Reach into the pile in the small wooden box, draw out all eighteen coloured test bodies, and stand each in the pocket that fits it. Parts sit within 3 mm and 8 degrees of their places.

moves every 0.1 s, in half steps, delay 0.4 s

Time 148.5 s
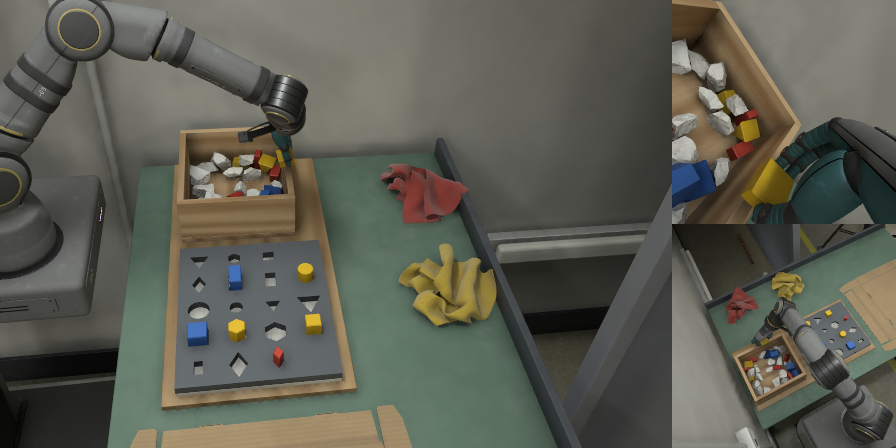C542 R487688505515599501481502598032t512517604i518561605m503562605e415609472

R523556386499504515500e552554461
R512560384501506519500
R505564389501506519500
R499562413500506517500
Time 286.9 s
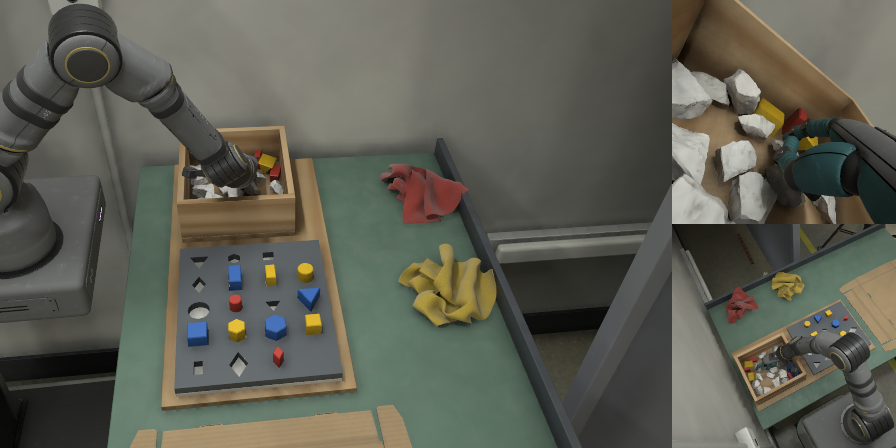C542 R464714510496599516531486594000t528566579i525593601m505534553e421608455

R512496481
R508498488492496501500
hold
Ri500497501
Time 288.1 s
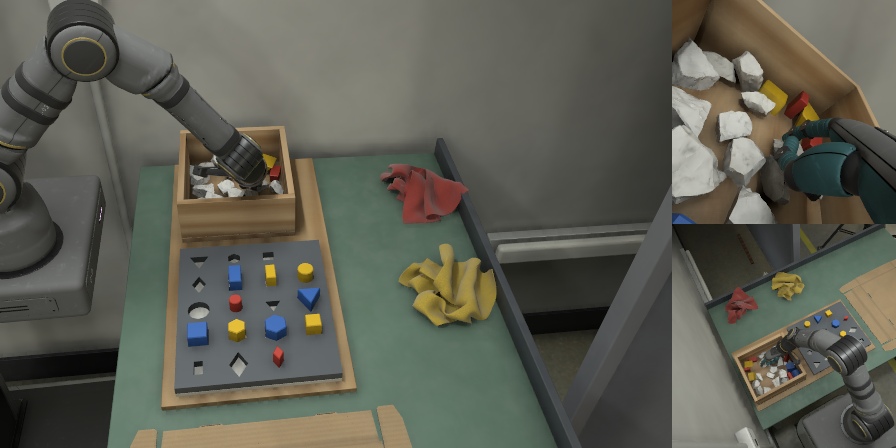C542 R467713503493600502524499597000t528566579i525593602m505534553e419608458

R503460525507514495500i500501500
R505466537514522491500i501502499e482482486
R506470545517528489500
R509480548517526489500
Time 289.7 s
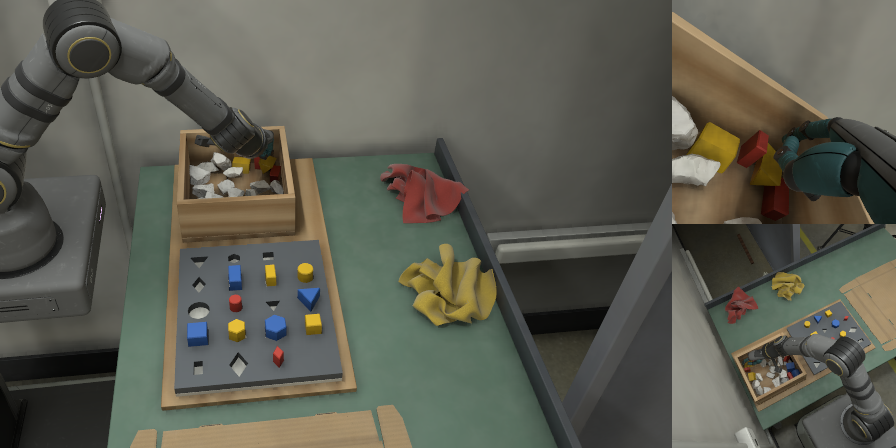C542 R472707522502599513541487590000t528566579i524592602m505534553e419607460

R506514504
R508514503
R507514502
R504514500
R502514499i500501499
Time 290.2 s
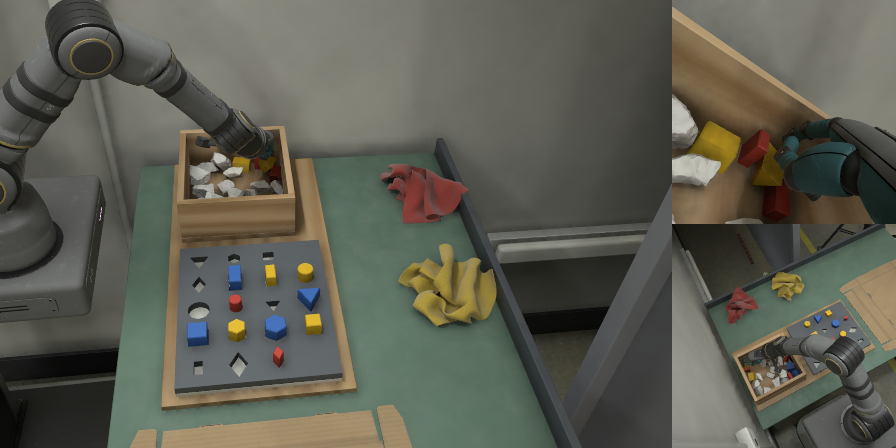C542 R472708523502599513541487590000t528566579i524592602m505534553e419608460

R502512499i500502499
hold
Ri501501500
Ri501501500
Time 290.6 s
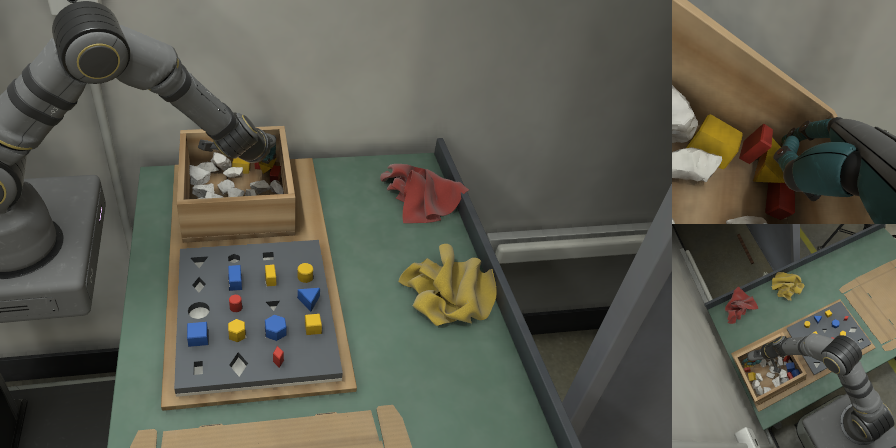C542 R473711523502599513541487590000t528566579i524591602m505534553e421610460

hold
Ri501502499
hold
R499500498
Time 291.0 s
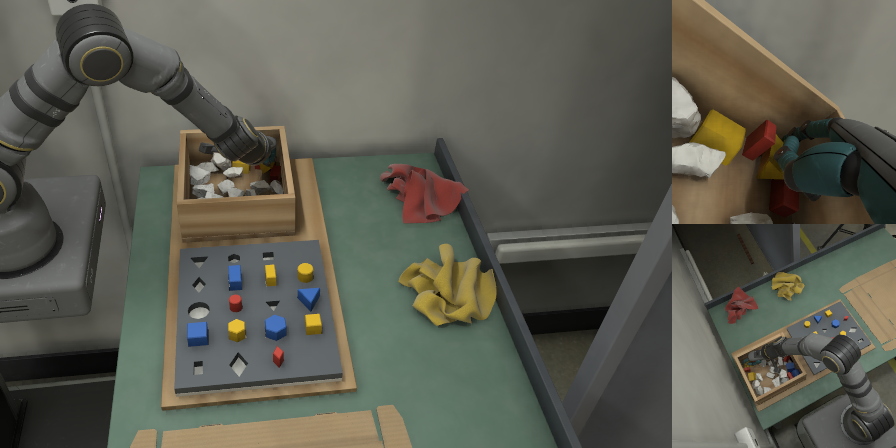C542 R473712523502599514541487590000t528566579i524592602m505534553e422611460

R500500494
R498500490
R499500485
R498500484
R497500482i500499501
R497500482
R499500485
hold
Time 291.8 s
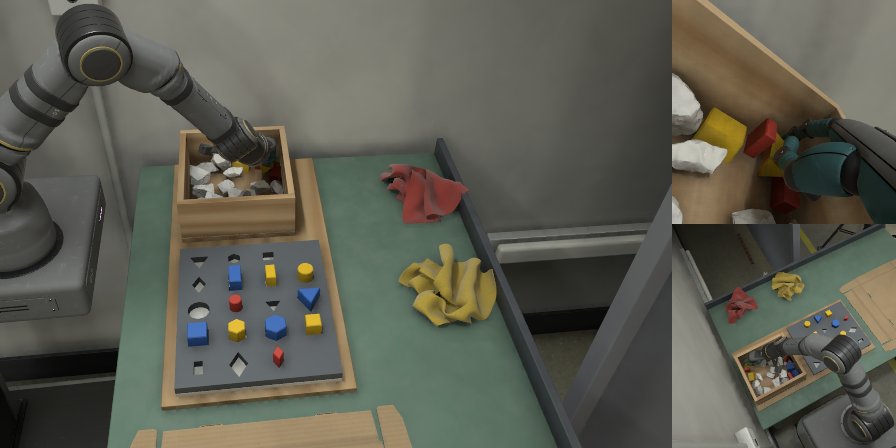C542 R473712522502599514541487590000t528566579i525593601m505534553e422611460

hold
hold
hold
R499502496
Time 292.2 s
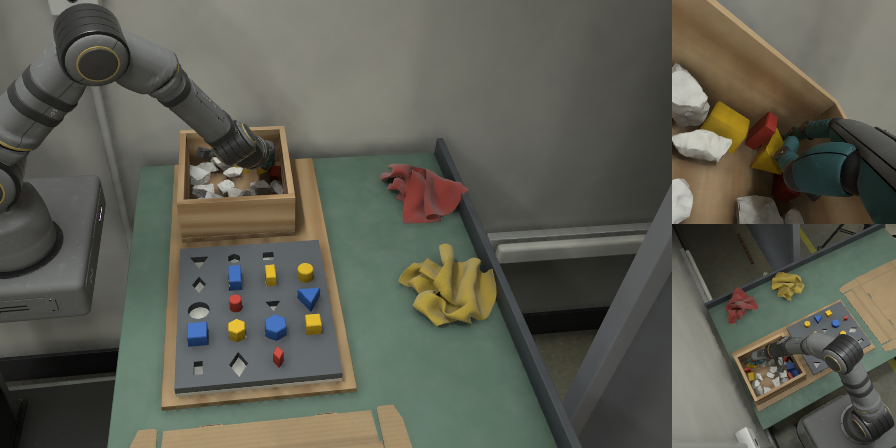C542 R472712520502599514541487590000t528566579i525593602m505534553e422610459

R500506494503500501500
R498508490
R497508486
R494506483
R493504481
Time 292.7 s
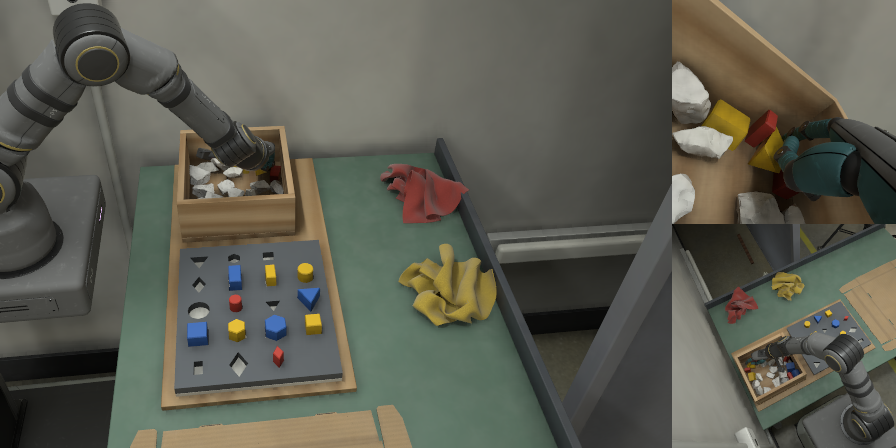C542 R472712519502599514541487590000t528566579i525593602m505534553e422610459

R496502482
R496502484
R498500488
hold
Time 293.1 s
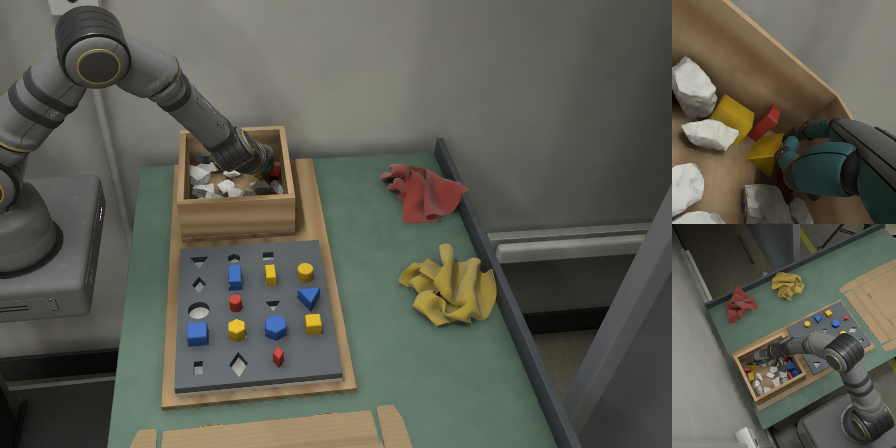C542 R472713518502599515541486590000t528566579i525593602m505534553e422610458

hold
hold
hold
R500494500
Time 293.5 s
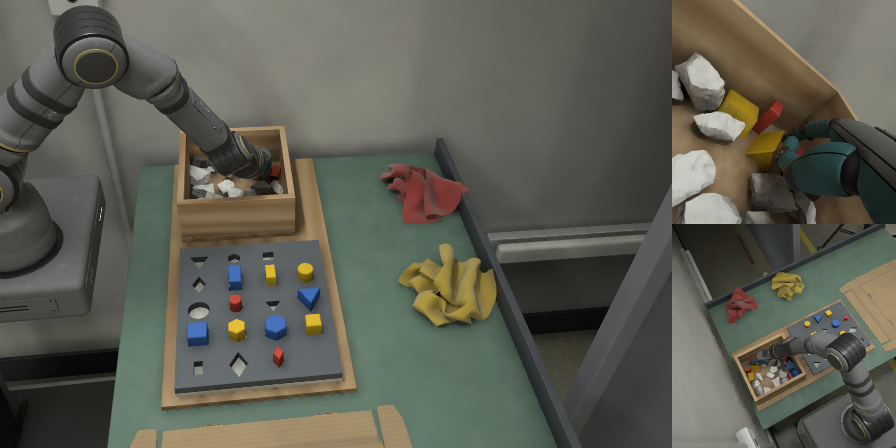C542 R471714515502599515541486590000t528566579i525593602m505534553e422610457

R500488500
R499480503499500503500
R500474504498500505500
R497464510495502510500
R494458513492502514500
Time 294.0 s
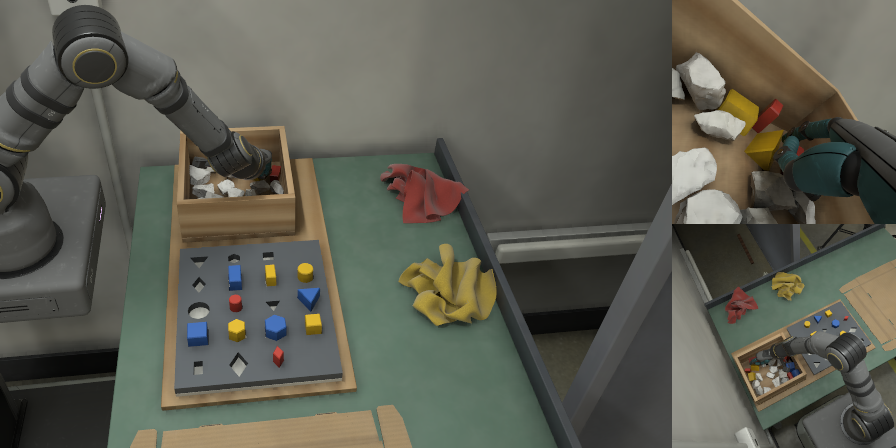C542 R471714515502599515541486590000t528566579i525593602m505534553e422610457

R487456518490502519500
R486462518491502521500
R488474513493502515500
R494484507
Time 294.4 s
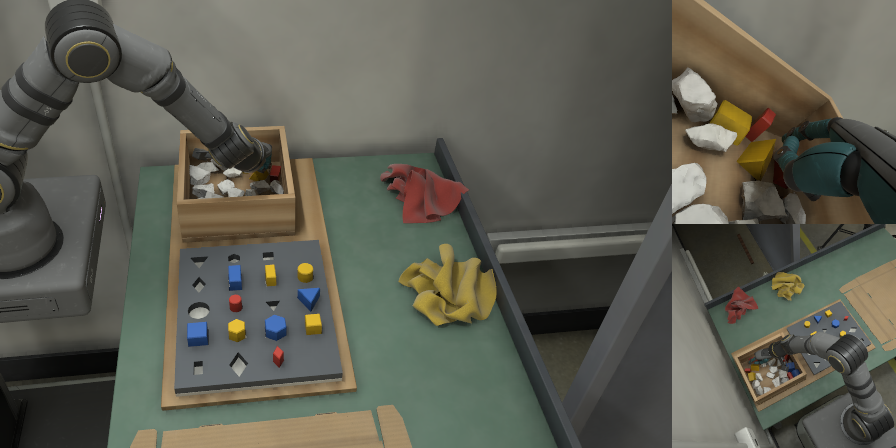C542 R471709516499599513542488590000t528566579i525593602m505534553e420608457

hold
hold
hold
hold
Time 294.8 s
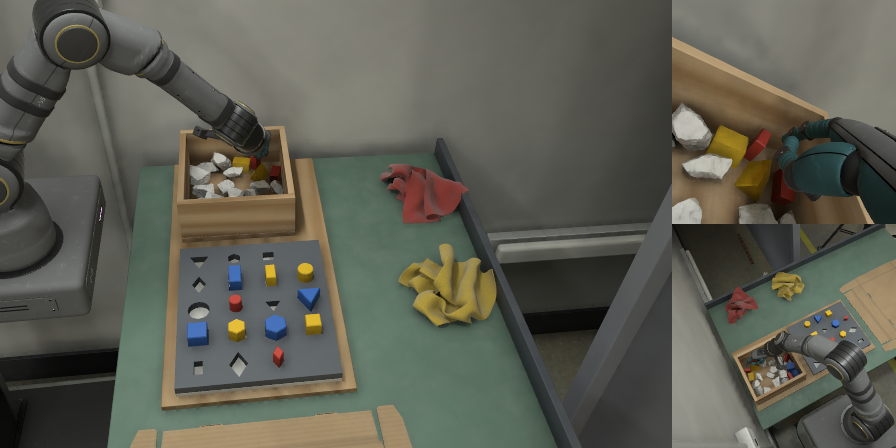C542 R468704518490599509543496590000t528566579i525593602m505534553e415605461

hold
Rt499494507i499499500m500499504
Rt497477519i496498501m500500519
Rt492448527i494498502m499522545
Rt489439520i494497502m499550547
Rt488446507m499550532
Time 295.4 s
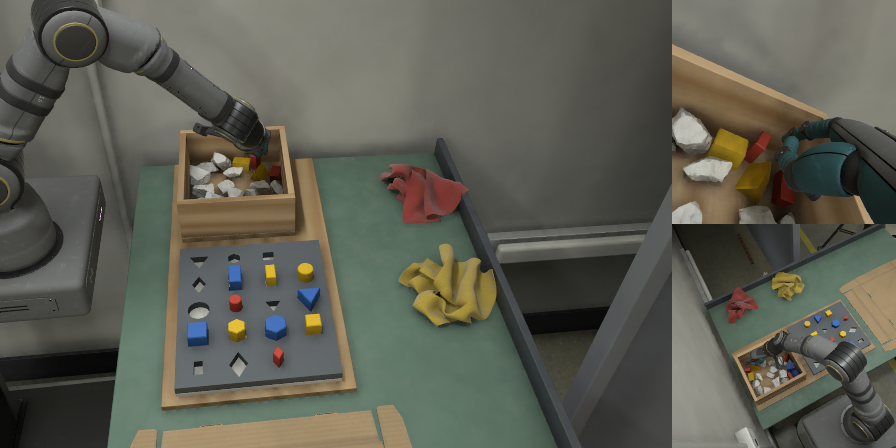C542 R468703518489599508543497590000t528566579i525592602m505534554e415605461

Rt491465497i499498501
Rm500519500
hold
hold
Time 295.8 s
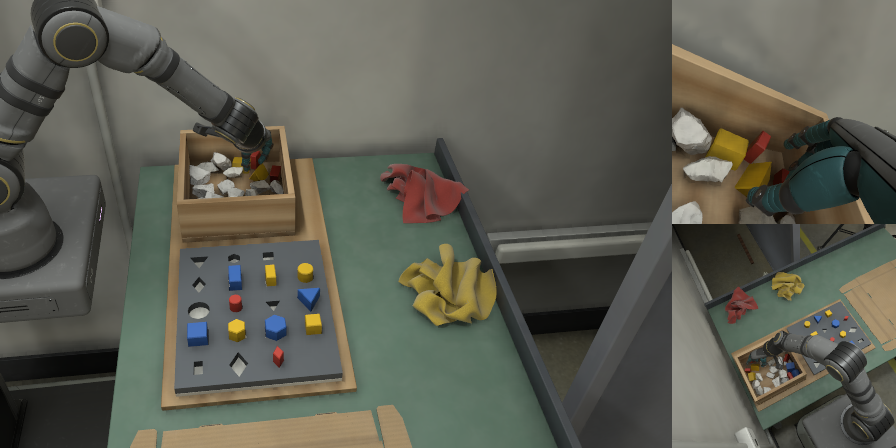C542 R468704518489599508543497590048t520515607i518590604m504561603e415605461

R500500500496512501500t500505501i500497501m500498500
R503500501494524502500t500511501i500492501m500490500
R503498503490536502500t500514501i500488501m500489500
R505498502490542502500t500512500i500488500m500489500
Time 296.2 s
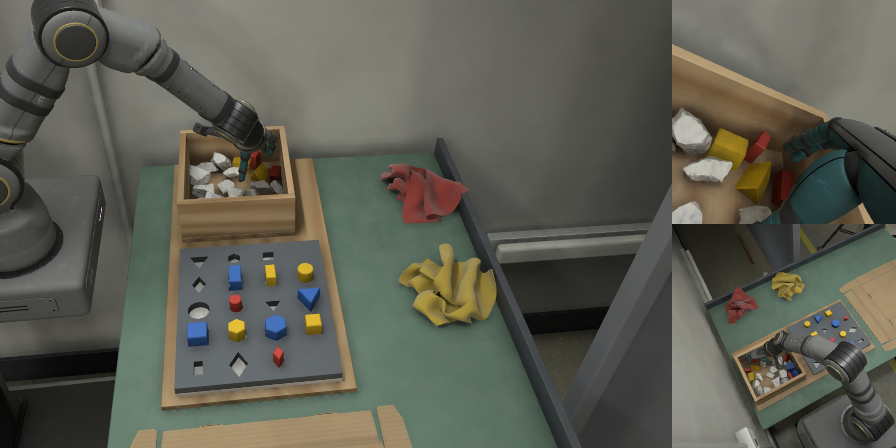C542 R468704518489599508543497590081t513490604i518589604m504589606e415605461

R503498501488544502500t500510500i500490500m500489500
R503500501488546502500t500510500i500489500m500488500
R503500501488546502500t500506500i500496500m500493500
R503500503488546502500t500504500i500496500m500495500
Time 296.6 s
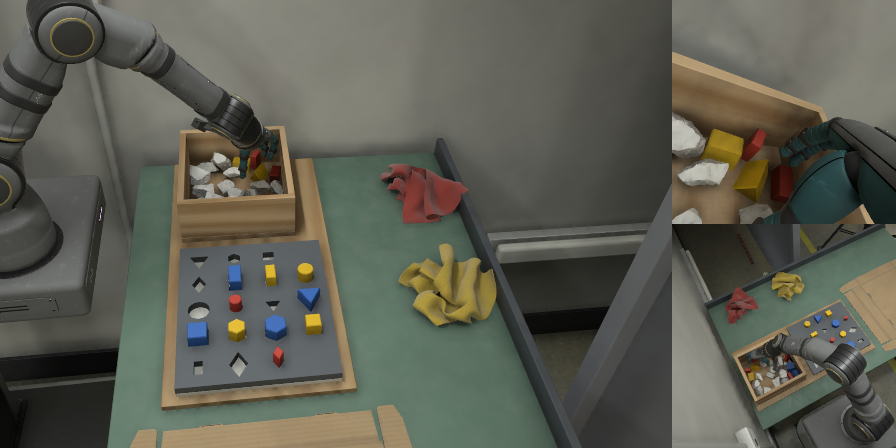C542 R468704519489599506554501584065t513502605i518579606m504580606e413604463

R505500502488546502500i500499500m500499500
R505500502488546502500t500505499i500496499m500498499
R508500499488546502500t500507499i500495499m500498499
R510500498487546500500t500507499i500495499m499498499
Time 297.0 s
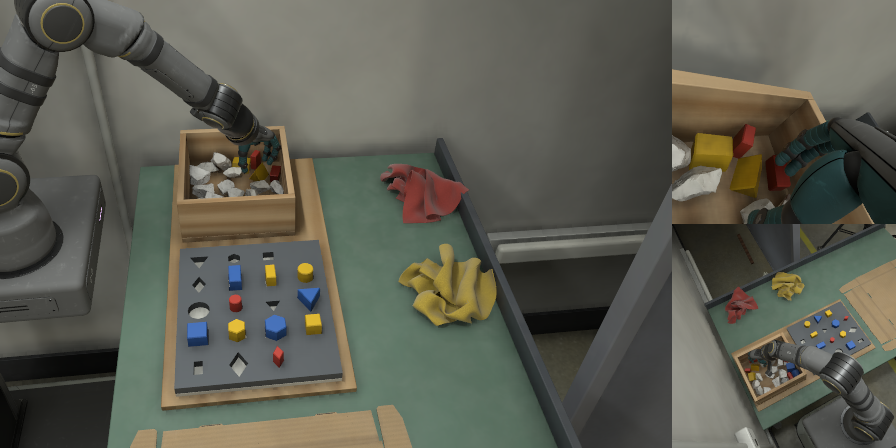C542 R469704519488599503573507569044t513512605i518569606m504568606e408602467

R511498500487546500500t500498500i500500501m499501500e429542595
R511498500487548500500i500502501m499504501e423558602
R510500498486550503500m498505501e413588616
R513496500488548502500m498505501e404628624
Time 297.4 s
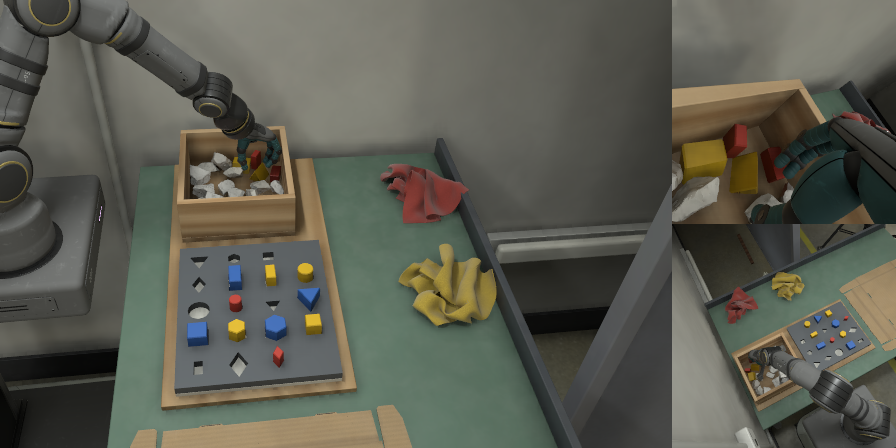C542 R469704520487599499586512549034t513517604i518564605m505563605e400603478

R515496505492536501500m498505500e422630604
R519496510e452608571
R522500513499508498500m499505500
R524508508m500506500
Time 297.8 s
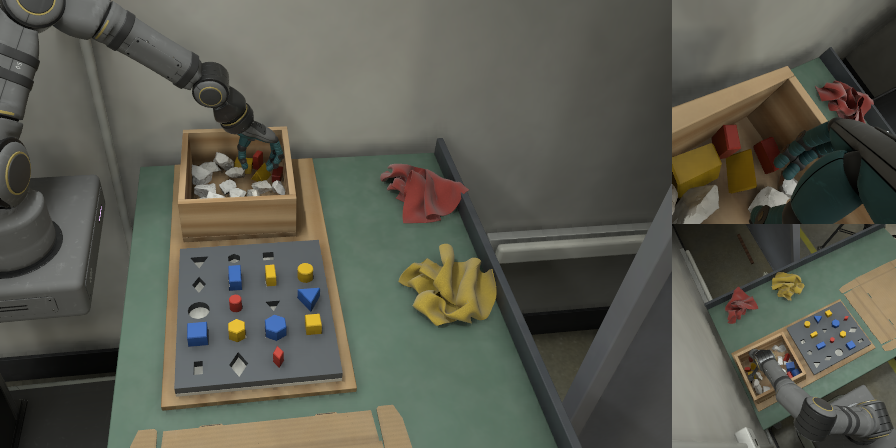C542 R469705519485599496596516525037t513514604i518565606m504563605e389611492

R521508505
R513508501
hold
hold
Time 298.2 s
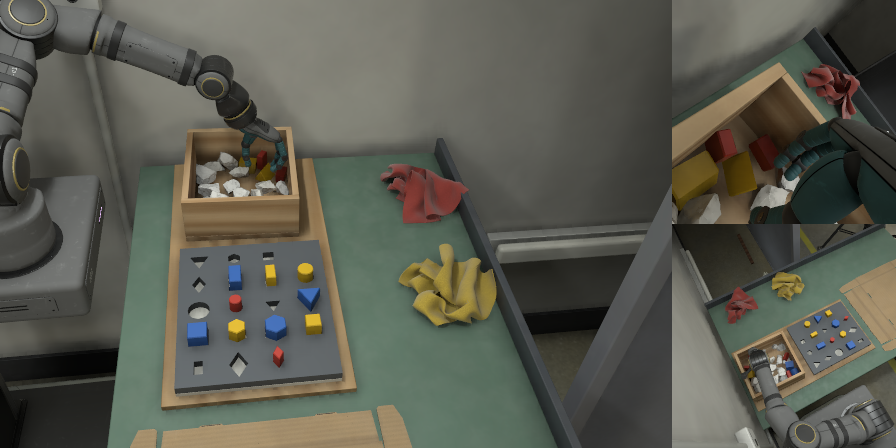C542 R472704521485599495598516512038t513514604i518565606m502564605e380628506

Rm501504499
hold
Rm502504500
R504504499501492502500
R502502499503486503500
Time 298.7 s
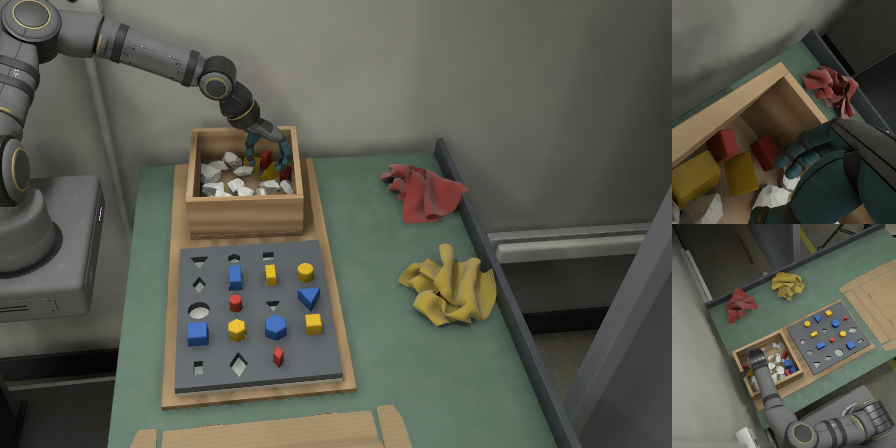C542 R473705521486599495598514512039t513514604i518565606m502565605e381630507

R501500502505474502500m502504500
R499498503509466501500
R499500503511458500500
R498500501511456502500m500503500
R499500503513454501500m500502500
R501500502513454501500
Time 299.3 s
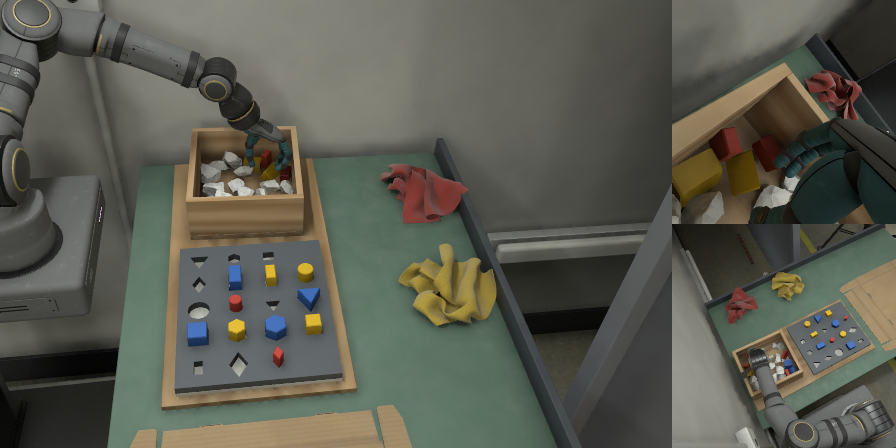C542 R473705521486599496597514517040t513514604i518565606m504566605e381628506

R504500505513454500500m499499500
R506500504513454500500m499497500
R508500505513456500500
R509498507515456499500
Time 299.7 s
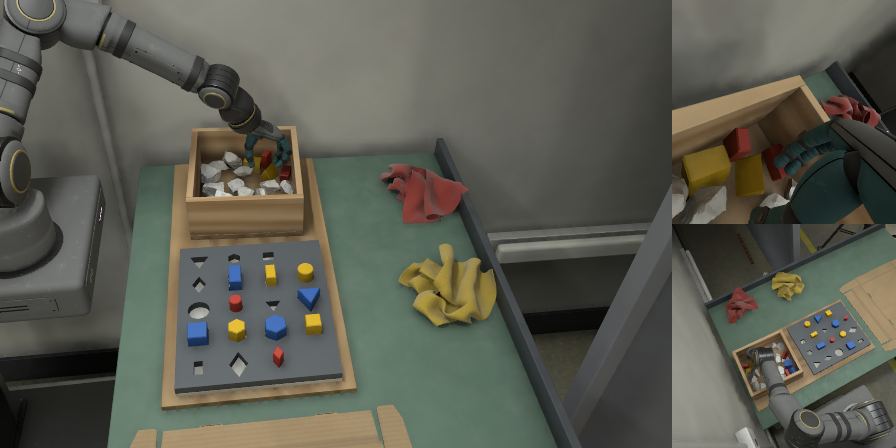C542 R473705522487599498591513539041t513514604i518565606m505569605e386620501

R509498507515456499500m500499500e542504486
R507498508515456499500
R507500506515456499500
R507502506513456500500
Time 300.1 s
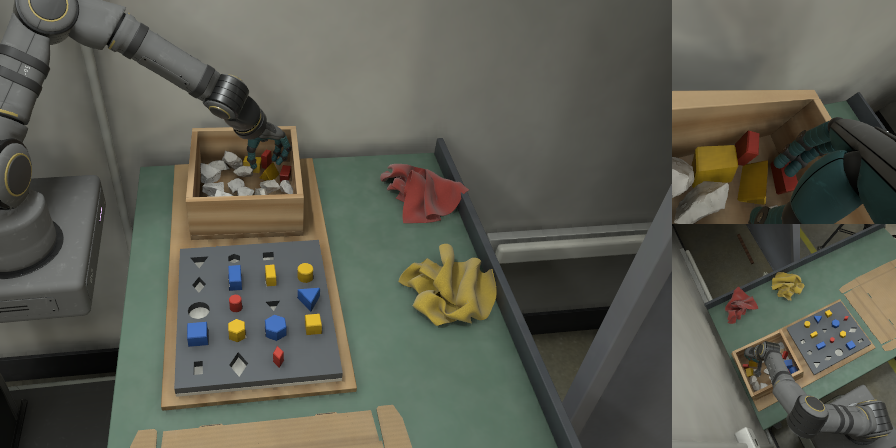C542 R473705523487599501579510560040t513514604i518565606m504567605e394616496

R508502505513462500500
R508500503508470499500
R504500500506482500500
R502500499
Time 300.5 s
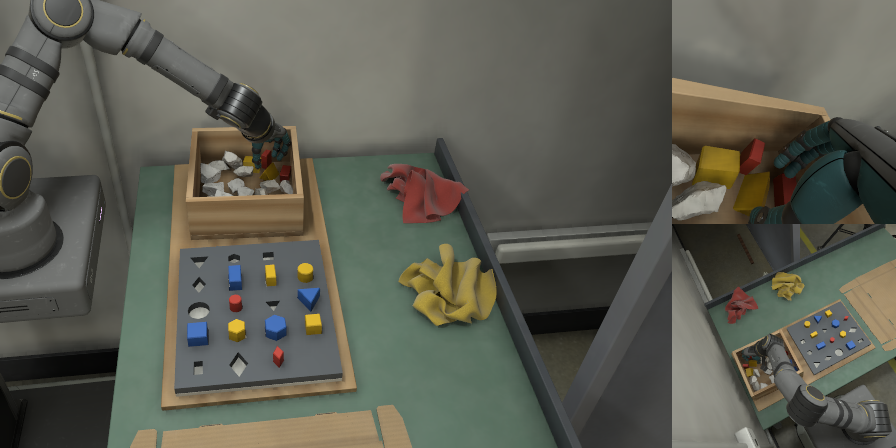C542 R474705525487599505563504578039t513514604i518565606m504566605e400617494

hold
hold
hold
R497508499
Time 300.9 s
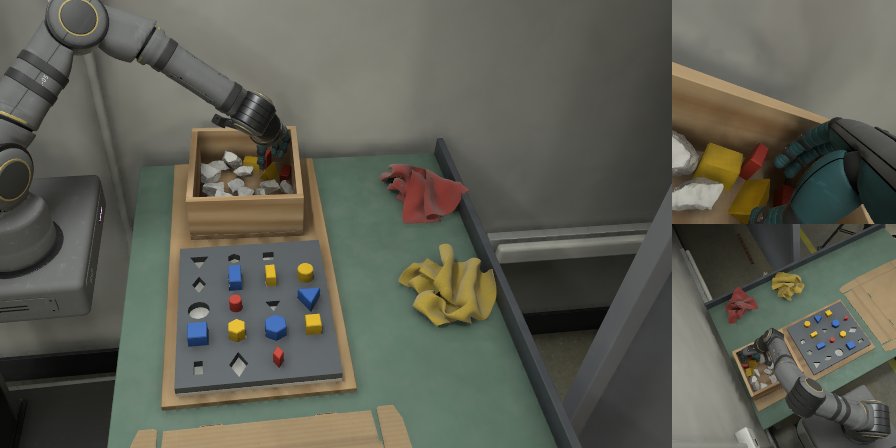C542 R475705526486599508549500587039t513514604i518565606m504566605e405619492

R494520500501500497500
R492530501
R494536500
R498534501
R500530500
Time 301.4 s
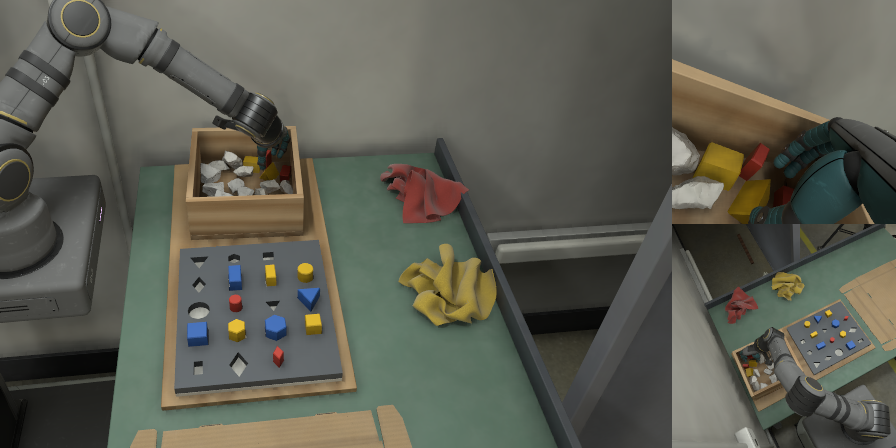C542 R475706526486599508547499589039t513514604i518565606m504566605e406619492

hold
hold
hold
hold
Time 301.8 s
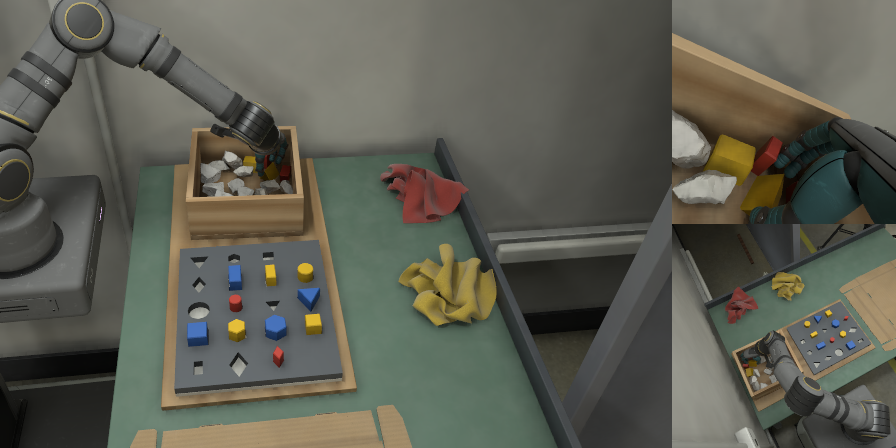C542 R474711526487599509546498589039t513514604i518565606m504566605e407621493

hold
R501502497
R503504497
hold
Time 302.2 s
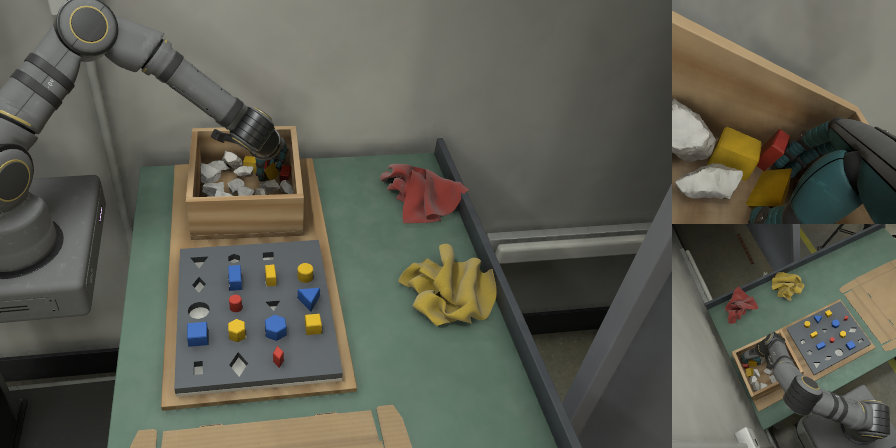C542 R474713526487599509547498589039t513514604i518565606m504566605e407622494

hold
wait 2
Rt500504500i500494500m500495500
hold
Rt500504500i500494499m500495500
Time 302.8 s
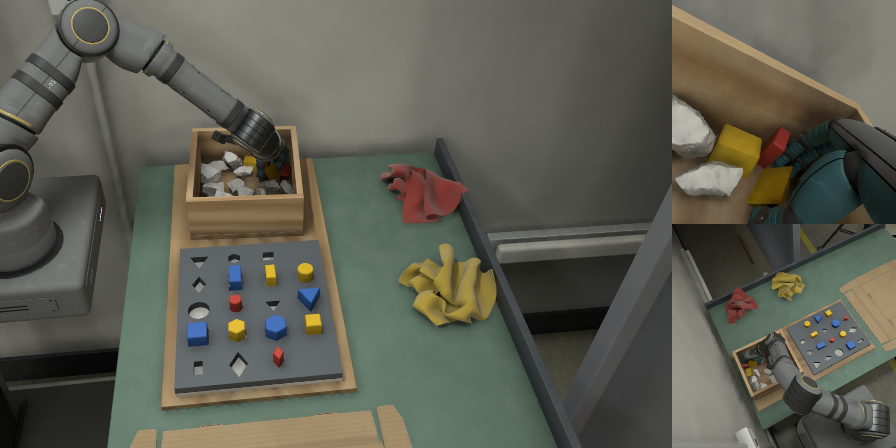C542 R474714526487599509546498589039t513514604i518565606m504566605e408622494

Rt500499500i500498499m500495500
Rt500504499i500496499m500499499
Rt500510498i499493499m500498499
Rt501516497i499491498m500498499
Rm500497499
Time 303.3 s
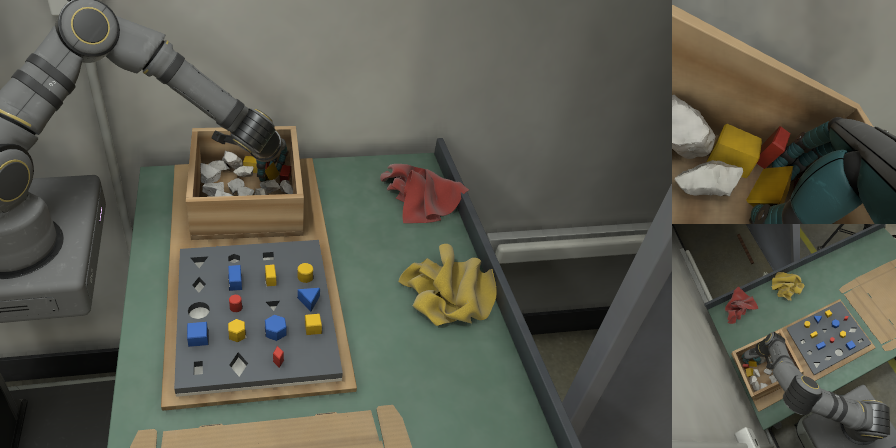C542 R474714526487599509546498589034t513515604i518561605m504562605e408622494

Ri500491498m500496499
hold
hold
R502490499
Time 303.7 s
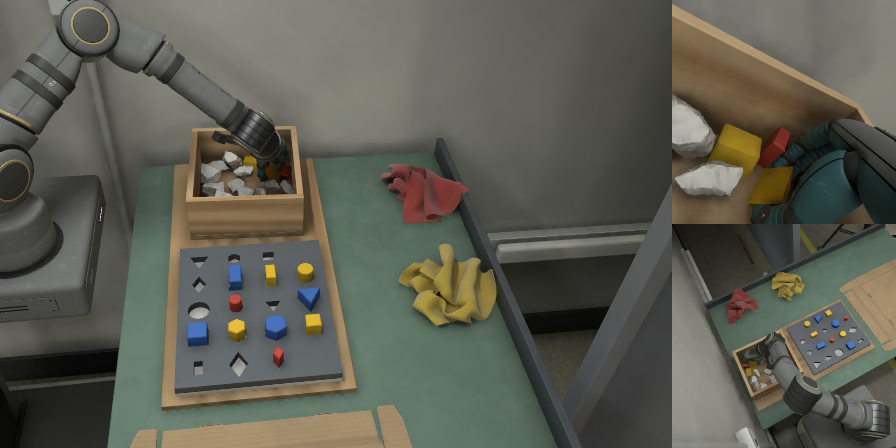C542 R474714526487599509546498589032t513516604i517560605m504561605e408622494

R502480499
R500460496
R499442492e480472493
R503424484503502501500
R505412474504506500500
R513414450510514503500
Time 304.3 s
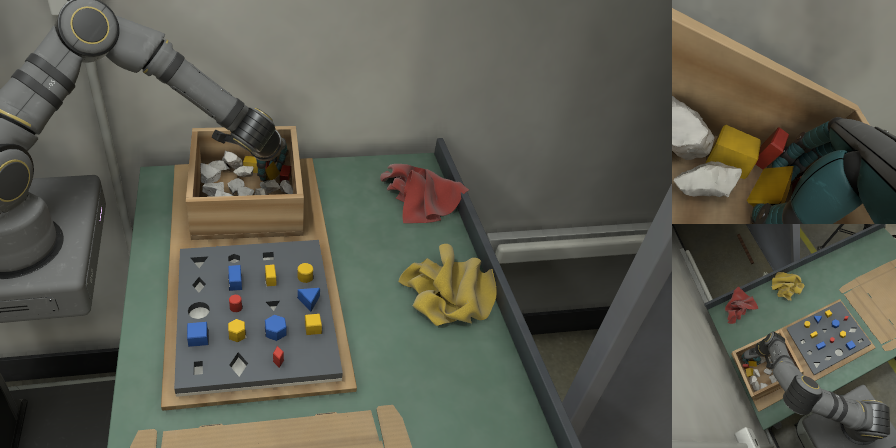C542 R475713526487599509546498589032t513516604i518560605m504561605e408622493

R520422422515522505500
R524434399517530506500
R526444383517532506500
R526456377515534505500e506470455
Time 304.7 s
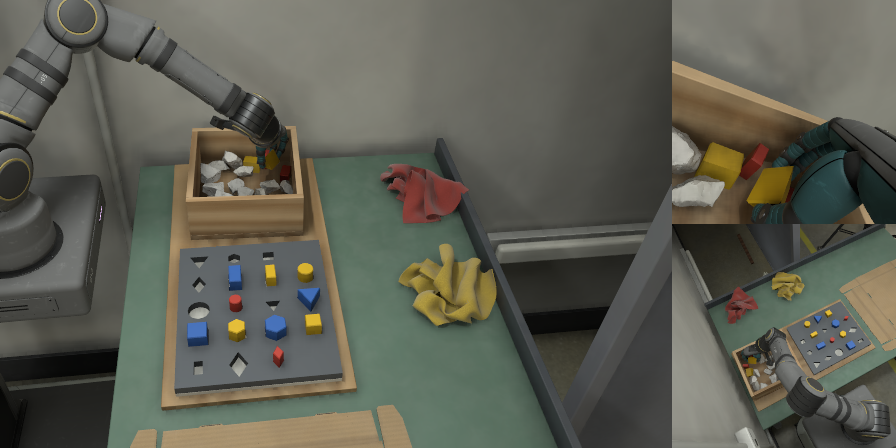C542 R475703524487599510547498588032t513516604i518560605m504561605e405617491

R525466373515532505500
R521476374510532503500
R517484374507530502500
R512492374504530500500
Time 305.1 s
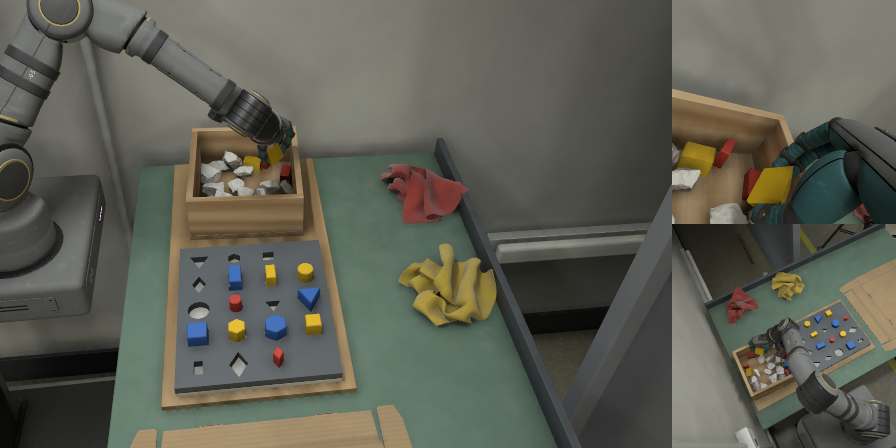C542 R478692512487597519559492580032t513516604i518560605m504561605e404609484

R511498370503528501500e519494471
R507506367500528500500
R505510366498526501500
R500514365496526501500
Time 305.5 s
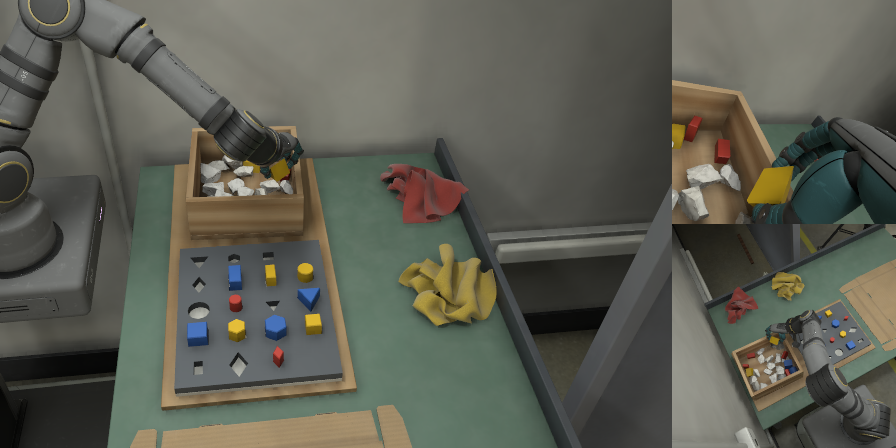C542 R481687493489595528572488569031t513516604i518560605m504561605e405606478

R496514365494526500500e529508476
R492518366492526501500
R488522368492524501500
R487524368491524504500
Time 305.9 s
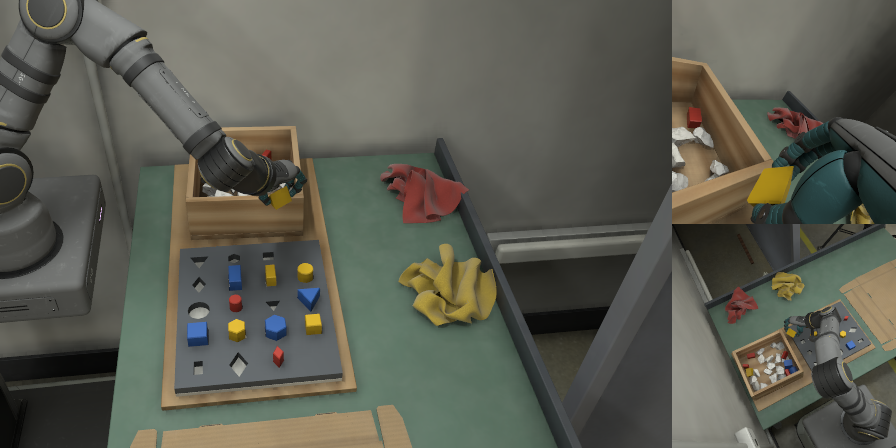C542 R483688473493595530581488557031t513517604i518560605m504561605e409605473

R481524370491524504500
R478524374491524505500
R472526376491524505500e537522467
R467530380493524505500
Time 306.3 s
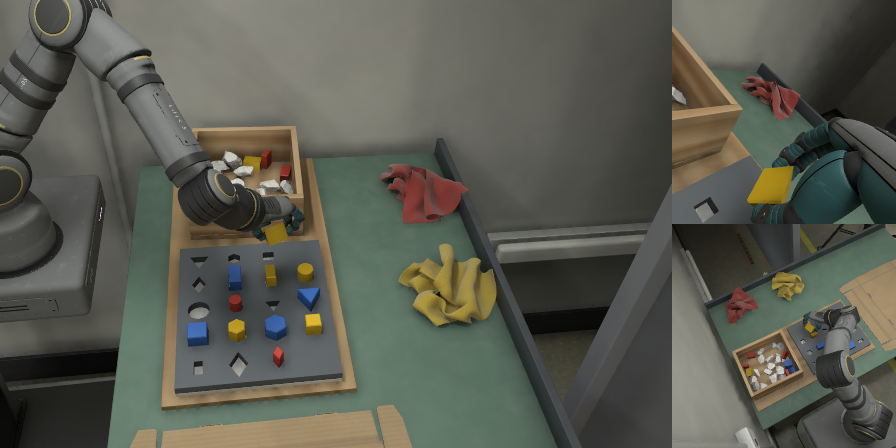C542 R482690452497596527588490546031t513517604i518560605m504561605e413606469

R462532382493524503500
R457532386493524503500
R452532390493522505500
R449532393493522505500e531526456
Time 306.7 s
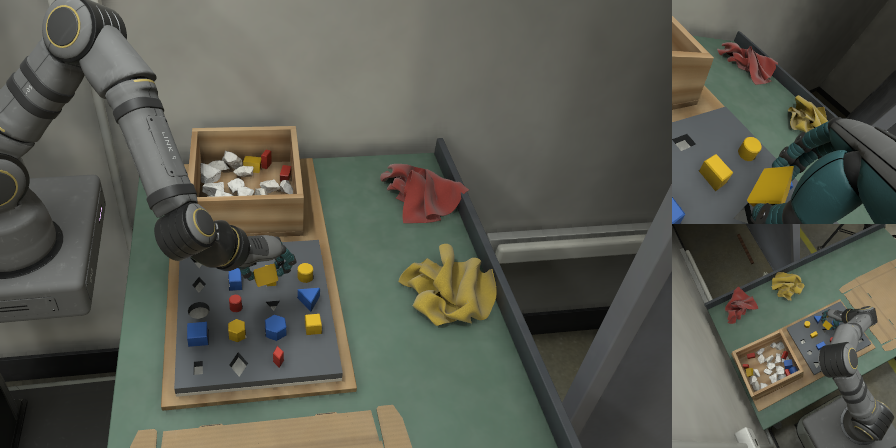C542 R479694433498597524594494534031t513517604i518560605m504561605e419609463

R449532398493522505500
R457538416494518502500
R469544439496514501500
R480546465
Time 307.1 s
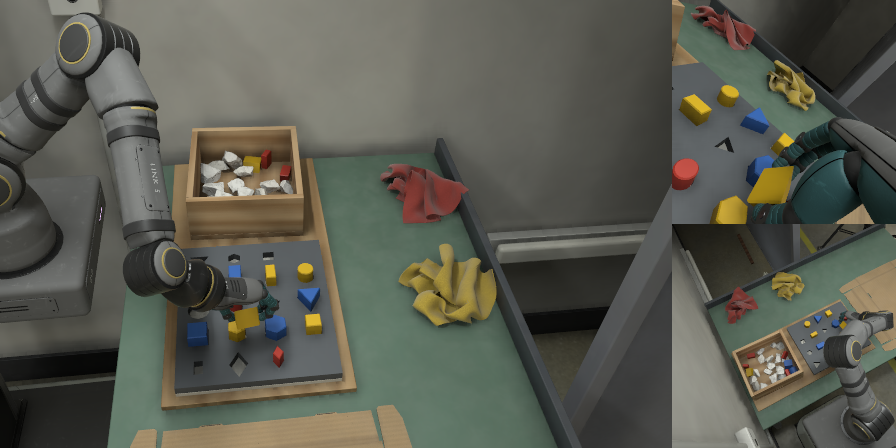C542 R474699417499598521597496524031t513517604i518560605m504561605e424612457

R490542485
R493528494
R497516499
hold
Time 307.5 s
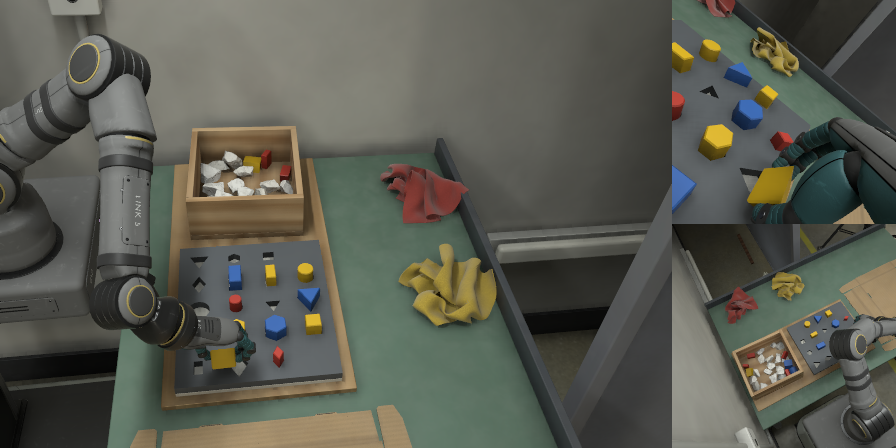C542 R466705401499598518599498513031t513517604i518560605m504561605e429617450

hold
hold
hold
Re485478482
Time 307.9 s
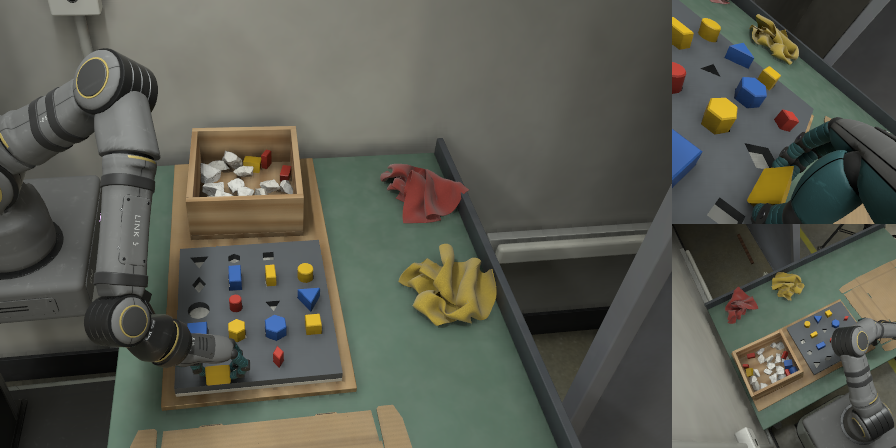C542 R465710399499598518599499511031t513517604i518560605m504561605e431620447

Re469458463
Re451442444
Re444442436
Re439448435
Re440456437
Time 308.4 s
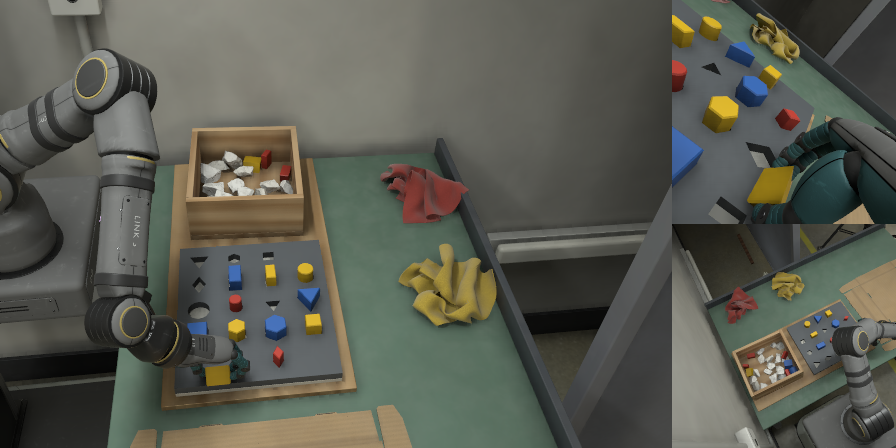C542 R465711399500598518599498511031t513517604i518560605m504561605e431619447

Re441464441
Re452474452
hold
hold
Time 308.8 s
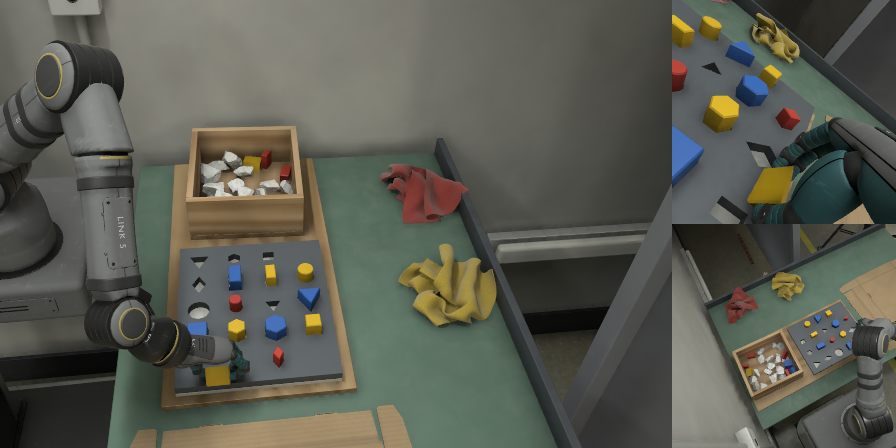C542 R465711399499598518599499511031t513517604i518560605m504561605e423611438

hold
hold
hold
R501500497499500503500
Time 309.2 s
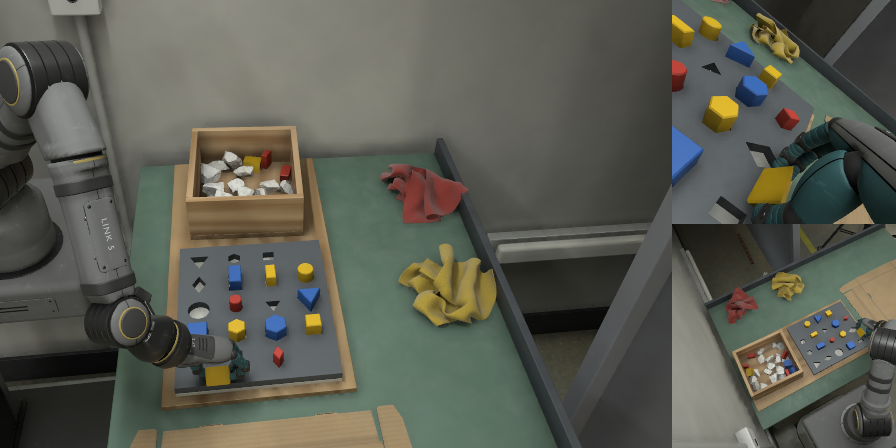C542 R465710399500598517599498511031t513517604i518560605m504561605e416606430

R500502496500500504500
hold
R501502497t503514497
hold
hold
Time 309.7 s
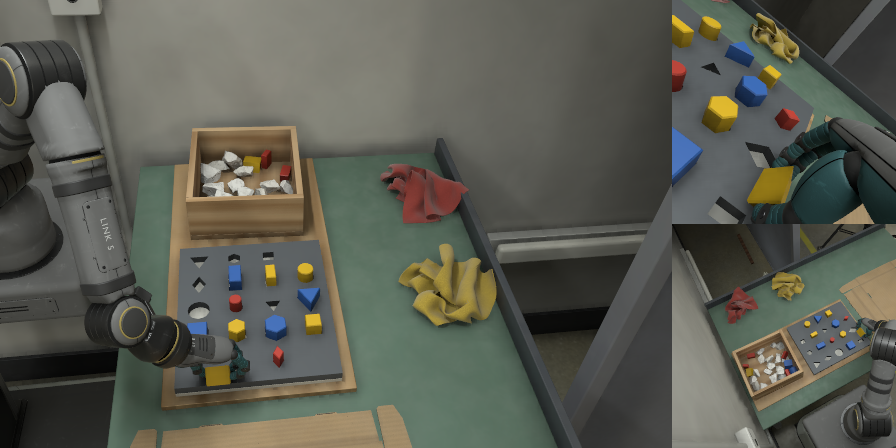C542 R465710399499598517599499511031t513517604i518560605m504561605e415606429

Rt501510498i500493499m500497499
Rt500503500i500498500m500499500
Rt499499500i500501500m500501500
Rt499499500i500501500m500502500
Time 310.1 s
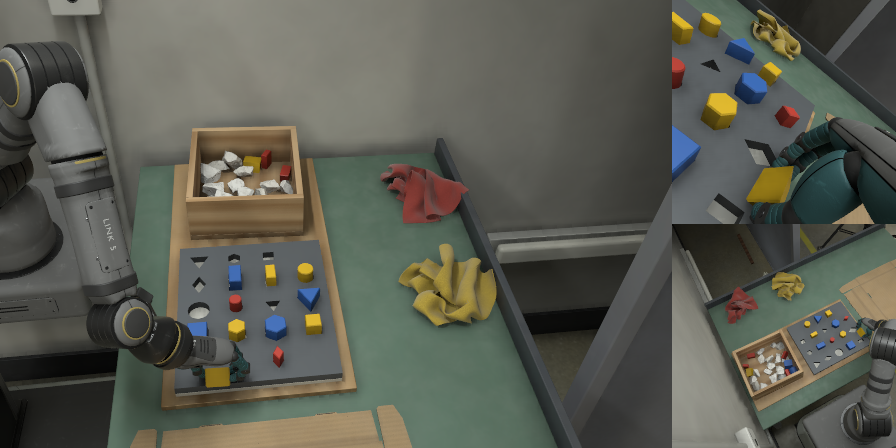C542 R465711398498598517599500511031t514517604i518560605m504561605e415606429

Rt500498500i500502500m500502500
Rt500498500i500502500m500503500
Rt500497500i500503500m500503500
Rt500498500i500504500
